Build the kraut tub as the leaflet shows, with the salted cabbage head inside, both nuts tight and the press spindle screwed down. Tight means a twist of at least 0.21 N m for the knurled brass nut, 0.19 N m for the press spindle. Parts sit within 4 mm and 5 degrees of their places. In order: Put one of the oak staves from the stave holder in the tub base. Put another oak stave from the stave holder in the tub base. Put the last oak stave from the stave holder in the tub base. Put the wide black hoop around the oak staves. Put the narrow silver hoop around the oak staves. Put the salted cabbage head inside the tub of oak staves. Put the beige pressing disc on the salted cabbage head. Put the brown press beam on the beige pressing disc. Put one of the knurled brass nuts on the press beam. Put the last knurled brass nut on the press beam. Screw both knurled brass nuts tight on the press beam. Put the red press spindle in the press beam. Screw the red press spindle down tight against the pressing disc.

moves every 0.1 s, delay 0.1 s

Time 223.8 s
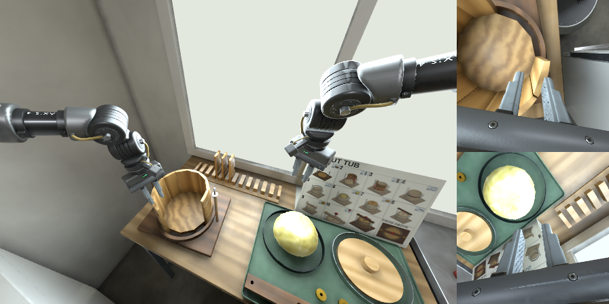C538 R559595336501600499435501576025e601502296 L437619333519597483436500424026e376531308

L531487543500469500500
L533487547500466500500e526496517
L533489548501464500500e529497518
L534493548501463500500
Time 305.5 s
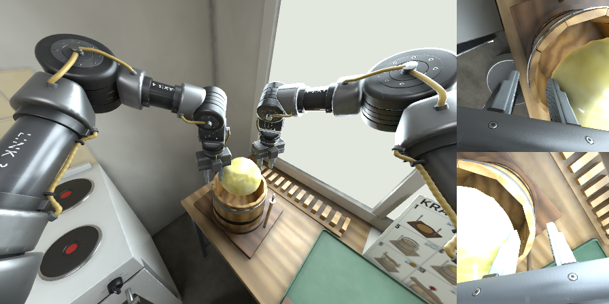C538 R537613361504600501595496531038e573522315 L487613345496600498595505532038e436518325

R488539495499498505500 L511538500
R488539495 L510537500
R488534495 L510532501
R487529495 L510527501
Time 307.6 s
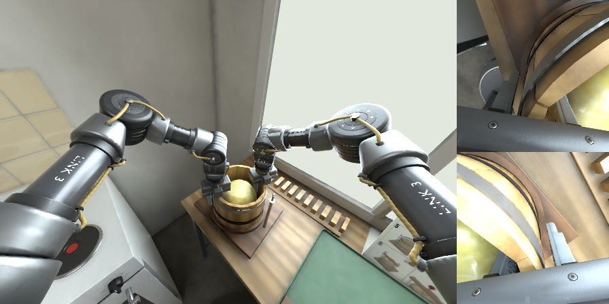C538 R537644362504600502595495531037e571545321 L487644345496600498595505532037e440541333

R498500500498498503500 L498500499501499497500e493495499
R500500501498499504500 L496500498e489498500
R500501501499500505500 L495500498501500497500
R500500501 L496499498501500497500
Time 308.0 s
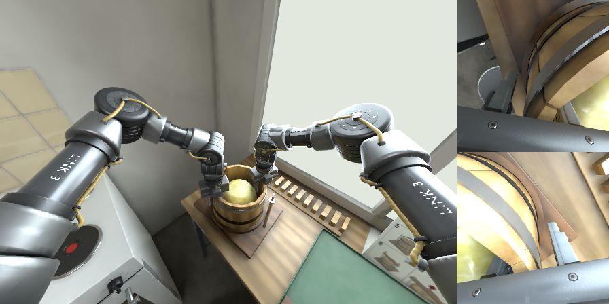C538 R537645362502600500594498533042e572545321 L485644344498600499595502533042e438540332

R501499500
R500494500 L500493500
R500487500 L500486500
R500475499 L500475500
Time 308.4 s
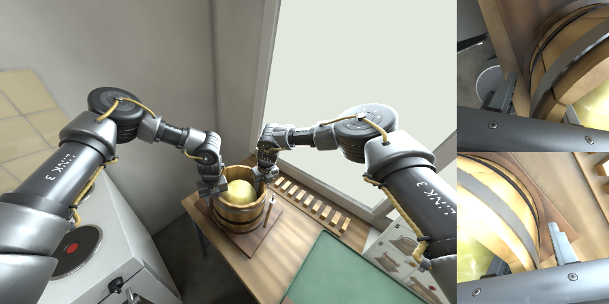C538 R538643362500600500594500533042e574544321 L485643344500600500595500533042e435539332

R500465499 L500466499
R500460499e500471494 L499461499
R500463499499500500500e499472493 L500463499
R500472500 L500471500
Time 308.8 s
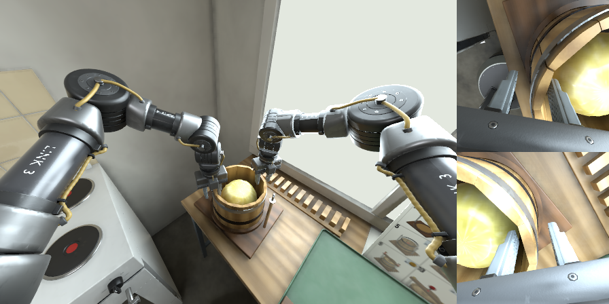C538 R538628362500600501595500533042e576535319 L485628344500600500595500533042e433530330

R500483501 L500482501
R500492501 L500493501
L500498500
hold
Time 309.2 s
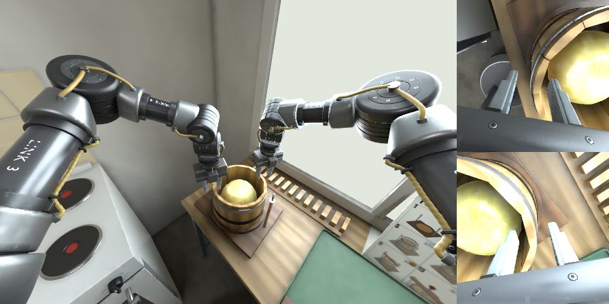C538 R538622362500600500595500533042e575529317 L485621344500600500595500533042e432524328

hold
hold
R501497499e501497500 L500497500e502494499
R501492500e501492500 L500492500e502489499
R500485500e500486500 L500485500e501485500
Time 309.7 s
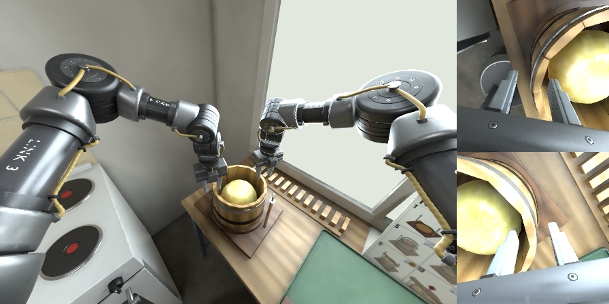C538 R538622362500600500595500533042e575529317 L485621344500600499595500533042e432524328

R500480499e500481500 L500480500e500481500
R499476499e500477499 L500476500e500477499
R500475500e500477499 L500475500e500477499
R500477500e500479500 L500477499e500479500
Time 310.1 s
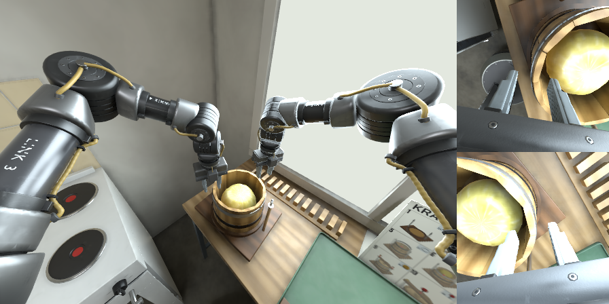C538 R538621362500600500595500533042e575528317 L485620344500600500595500533042e432523327

R500479500e500479500 L500479500e500479500
R500480500e500479500 L500480500e500480500
R500480500e500480500 L500480500e500480500
R500479500e500480500 L500479499e500480500
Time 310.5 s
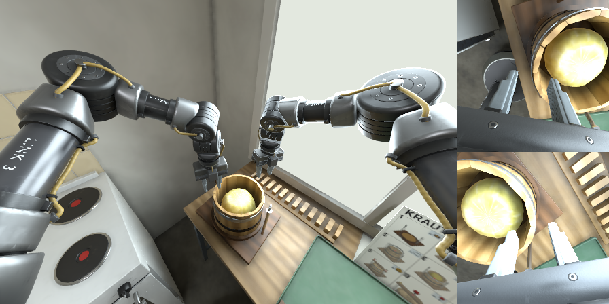C538 R538620362500600500594500533042e575529317 L485620344500600500595500533042e432524327

R500481499e500481500 L500481499e500481500
R500481500e500481500 L500481500e500481500
R500481500e500481500 L500481500e500481500
R500481500e500480500 L500481500e500481500
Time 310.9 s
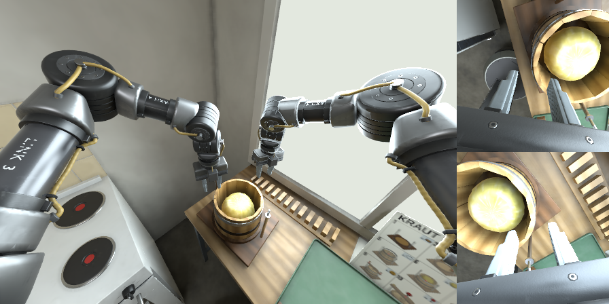C538 R538620362500600500595500533042e575529317 L485620344500600500595500533042e432523327

R500481499e500481500 L500481500e500481500
R500481499e500481500 L500481500e500481500
R500481500e500481500 L500481500e500481500
R500480500e500481500 L500480500e500480500
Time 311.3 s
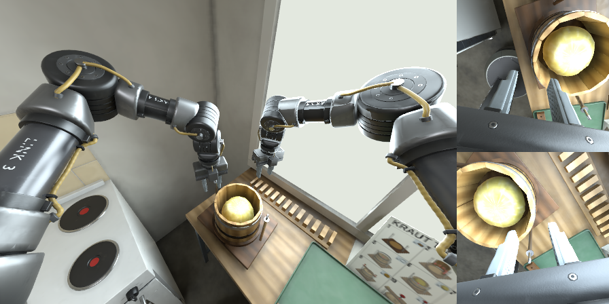C538 R538620362500600500595500533042e575529317 L485620344500600500595500533042e432523327

R500481500e500481500 L500481499e500481500
R500481500e500481500 L500481500e500481500
R500484500e500483501 L500485500e501484501
R500489500e500487502 L500489500e501487502
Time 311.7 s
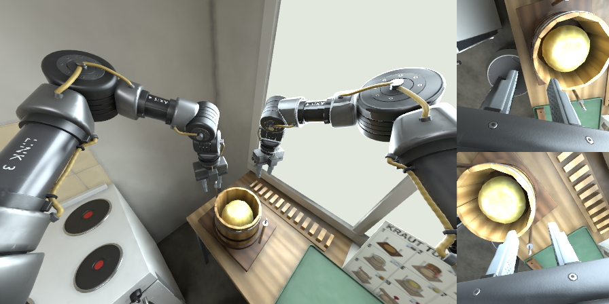C538 R538620362500600500594500533042e575529317 L485620344500600500595500533042e432523327

hold
hold
hold
hold
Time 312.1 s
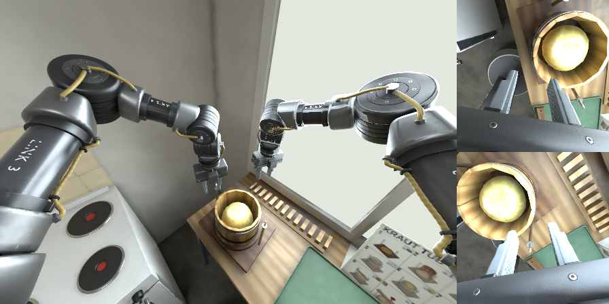C538 R538623362500600500594500533042e575529317 L485622344500600500595500533042e432524328

hold
R504502494500501500523 L497500499500499500500
R509506488500502500500 L493503500500498500500
R518513479500504500500 L486506500500497500500
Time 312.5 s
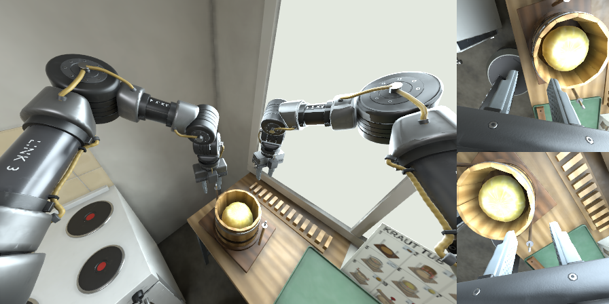C538 R539623361500600500595500532053e576529317 L484622344500600500594500533042e432524328

R526519470500507500500 L480509501500495500500
R532523462500509500500 L472512501500493500500
R535525458500509500500 L466515501500491500500
R536526456500510500500 L461516502500490500500
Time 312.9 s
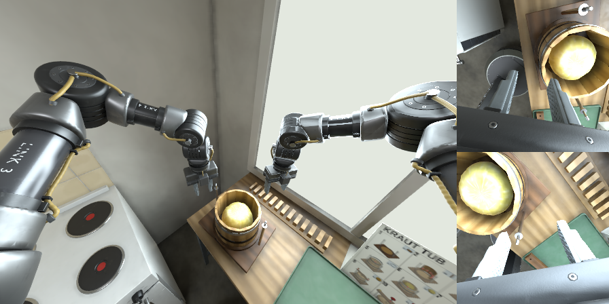C538 R550632347500600500598500522065e591532315 L474627344500600499591500541042e424527328

R535525457500510500500 L460517502500490500500e469510496
R536526457499510500500e541513483 L459518502500490500500
R536526458499509500500e538517482 L460517503500490500500
R536527457499510500500e543528478 L459517502500490500500
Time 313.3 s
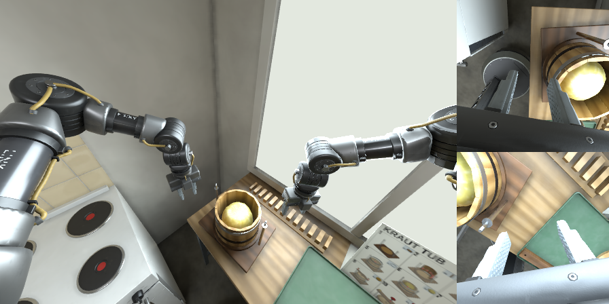C538 R566643329500600500600500507065e610538309 L457634345500600499584500554042e410531327

R536526457500510500500e543530474 L461517502501490500500e466518491
R537526456500510500500 L461517501500490501500e466522490
R535525457500509500500e540530466 L463516502500491501500
R536525457500509500500e540529461 L469513502501492500500
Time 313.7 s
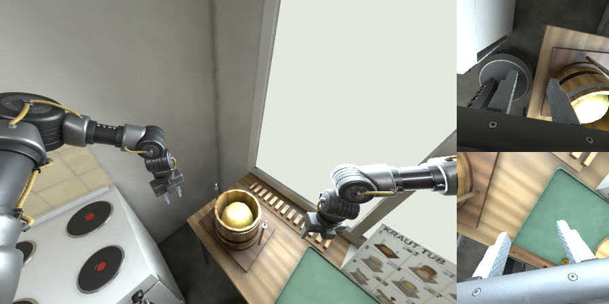C538 R581654311499600500600501492065e628550298 L440641346500600499575500566042e395539323

R537526457500510500500e537526456 L476510501501494500500
R537526457500510500500e535530449 L483506500500496500500
R536525457500510500500 L490503500500497500500
R536527456499510500500 L496502499
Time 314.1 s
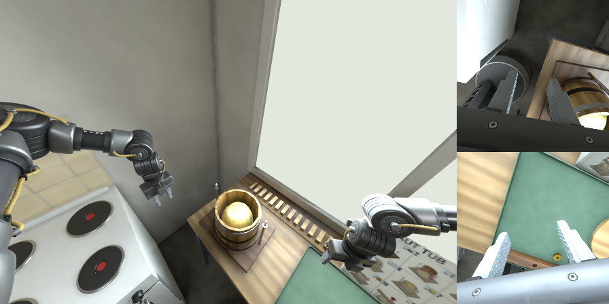C538 R597665292500600500598500478065e645562279 L431645347500600500569500572042e387542319

R536527456500510500500e523516441
R536526457500509499500e521513439
R537527456500510499500e516507442
R536526458500510500500e512500448
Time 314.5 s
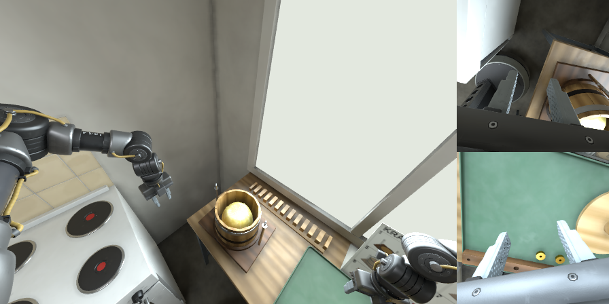C538 R612677274500600500593500464065e656569254 L430646346500600500569500573042e386543319

R536526457501510500500e508498450
R535526457501509500500
R536526456500510500500
R536526458500510500500
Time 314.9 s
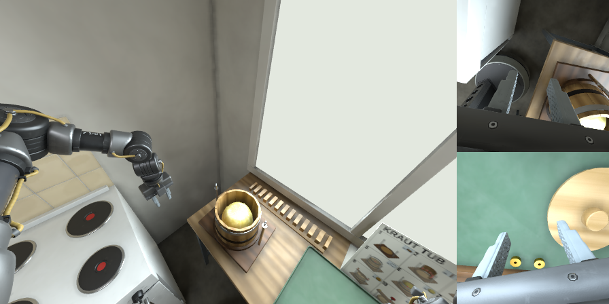C538 R628688255500600500587500451065e659569234 L430646347500600500569500573042e386543319

R536526458500510500500
R532523462501509500500
R528520466501508500500
R520514475500505500500e499506494
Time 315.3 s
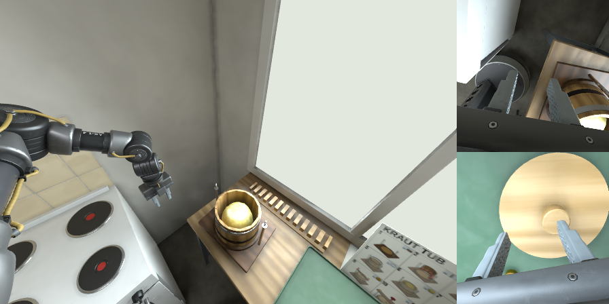C538 R642699238500600500579500439065e660569227 L430646346500600500569500573042e386543319

R513508485500503500500
R506503493
hold
R499500500
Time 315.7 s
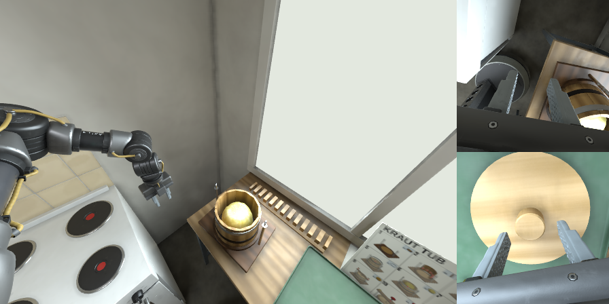C538 R647702232500600500577500436065e659571225 L430645347500600500569500573042e386543319

hold
L500500500
hold
R500502501
R499505503
R499510503
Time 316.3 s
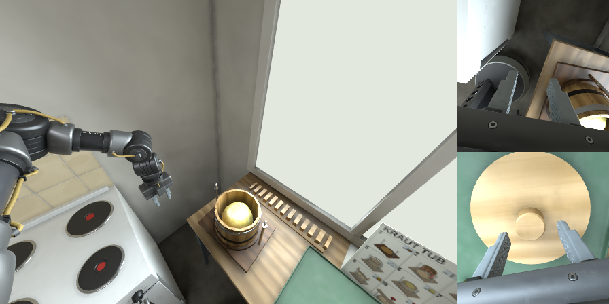C538 R647702233500600500577500436065e659571225 L430645347500600500569500573042e386543319

R500516503
R500517501
R500513501
R500507500500500500460
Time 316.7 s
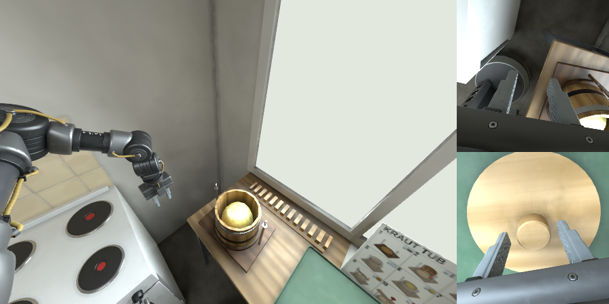C538 R647708234500600500577500436065e658576229 L430646347500600500569500573042e386543319

R500503499500500500460
R500501500500500500460
hold
R500499501500500500460
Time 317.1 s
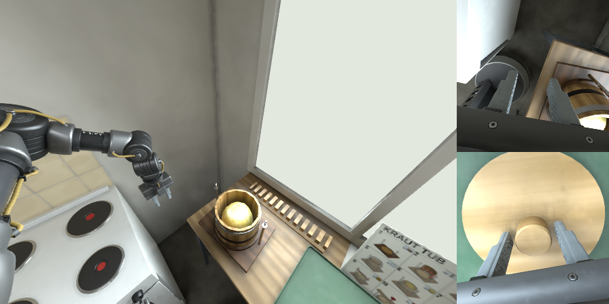C538 R647710234500600500577500436051e658578230 L430645347500600500569500573042e386543319

R500499500500500500490
R500496500500500500490
R500489500500500500490
R496481504500499500500
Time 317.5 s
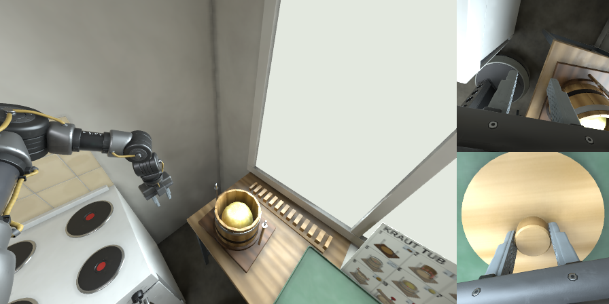C538 R647710234500600500577500436043e658578230 L430645347500600500569500573042e386543319

R489474509500498500500
R479468518500495500500
R470465527500492500500
R464465532500491500500
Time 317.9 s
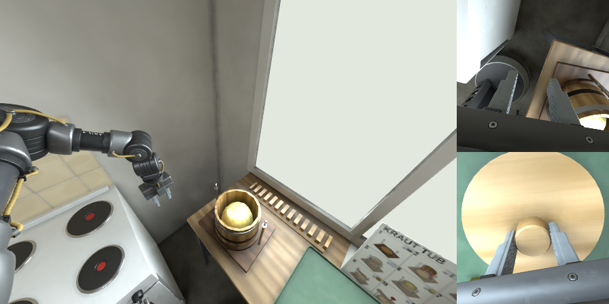C538 R643700238500600500579500439043e659570226 L430645347500600500569500573042e386543319

R462465534500491500500
R462464534500491501500
R463464534500490501500
R463465532500490500500
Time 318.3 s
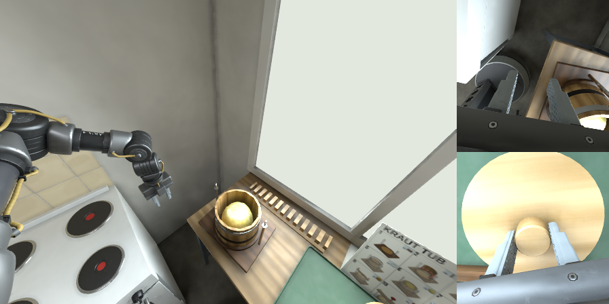C538 R627685252500600500587500450043e660567227 L430645347500600500569500573042e386543319

R462465533500490500500
R462466533500491500500e494508545
R461467534500491500500e490507556
R460469534499490500500e486505564
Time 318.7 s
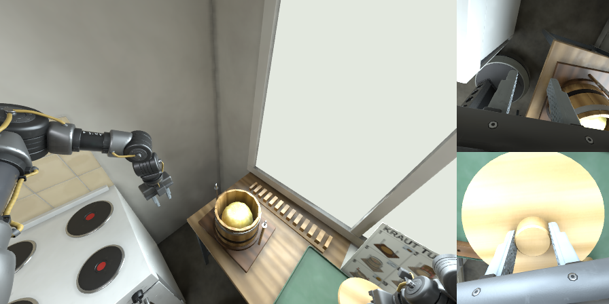C538 R611670265500600500593500463043e659570240 L430646347500600500569500573042e386543319

R460471534499490500500e479496571
R458471536500490500500e471478579
R457471537500490500500e463463580
R457473537499490500500e458462571
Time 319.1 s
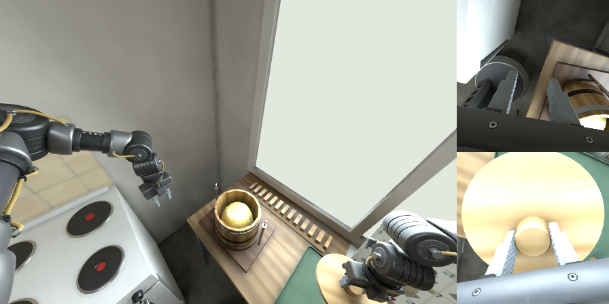C538 R594657280500600500597500477043e650567269 L430646347500600500569500573042e386543319

R458476537499490500500e457470557
R457479538500490500500e456477548
R456481539501490500500e455481542
R455484539500490501500e457485535
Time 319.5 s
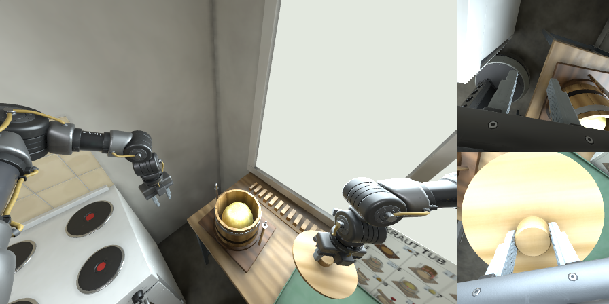C538 R577647296501600500600499492043e632554295 L430646347500600500569500573042e387543318

R454486540500490501500e452477532
R454490540500491500500e451479529
R455491541501491500500e454486524
R454494540501490501500e455495520
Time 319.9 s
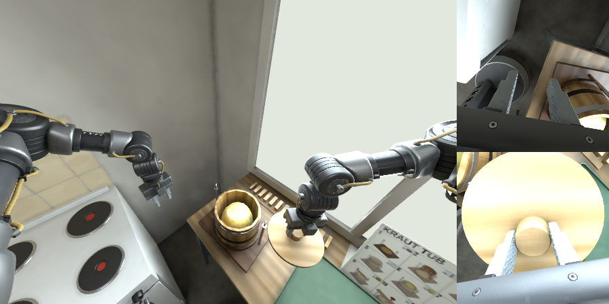C538 R557642313500600499600500506043e611546310 L430646347500600500569500573042e386543319

R454495540501490501500e453497518
R455498540500491500500e452498516
R454498541501491500500
R454499541501490500500
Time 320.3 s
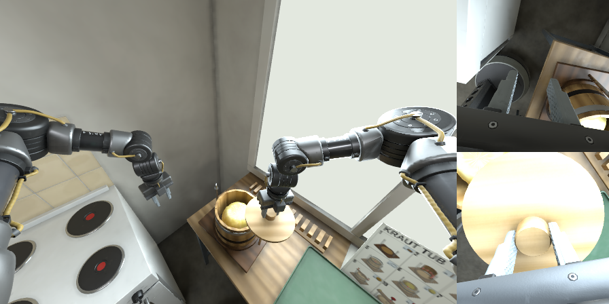C538 R538640330500600499598500521043e591544318 L430645347500600500569500573042e386543318

R455501540501490500500
R458511536501490500500
R464525531501489500500
R475537523501489500500
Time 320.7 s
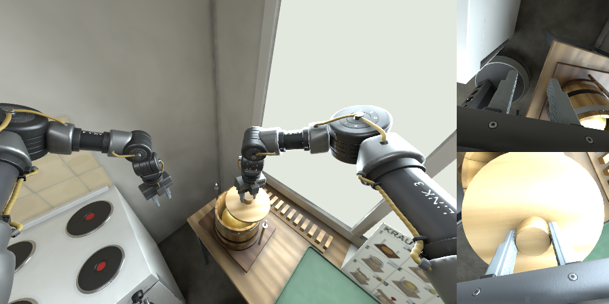C538 R521640346500600499594500533043e568546321 L430645346500600500569500573042e387543318

R488543512501490500500
R496539504501492500500
R501528500500495500500
R503515499500498500500
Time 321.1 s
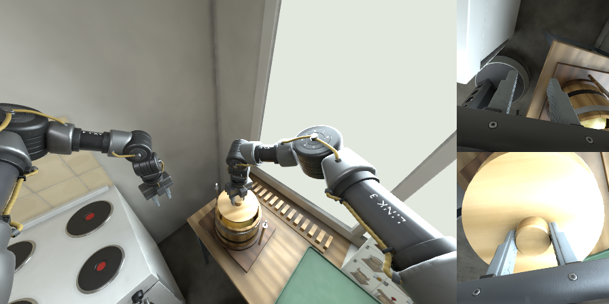C538 R511658354500600500587500548043e554559321 L430645346500600500569500573042e387543318

hold
hold
hold
R500499500
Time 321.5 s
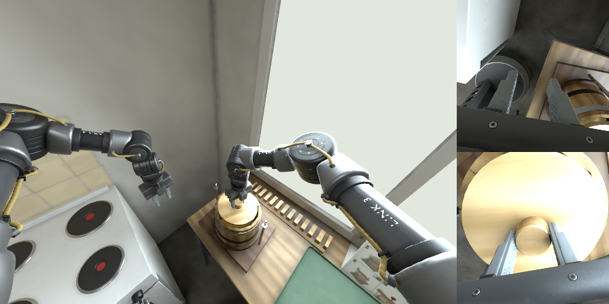C538 R511662354500600500587500550043e553562321 L430645347500600500569500573042e387543318

hold
hold
R502499498
R503500498
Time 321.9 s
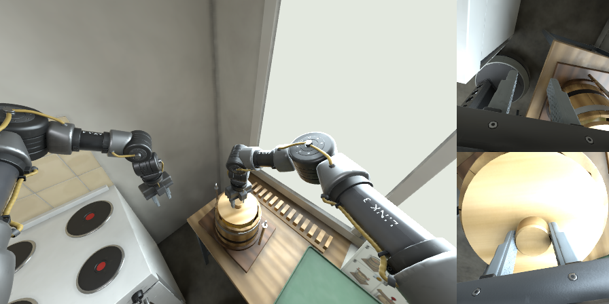C538 R511662354500600500587500550043e553562321 L430645346500600500569500573042e386543318

R502505498
R501510499
R500512499
R500510499
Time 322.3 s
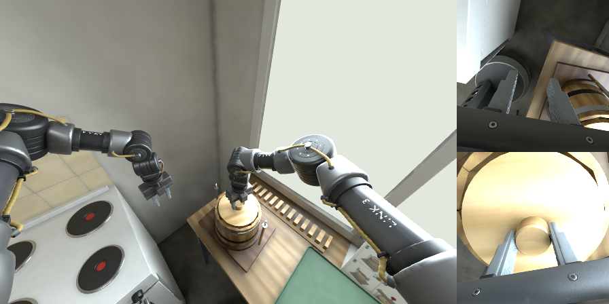C538 R512665353500600500587500550043e553563321 L430645346500600500569500573042e386543318

R500506499
R500501500
hold
hold
R499502500
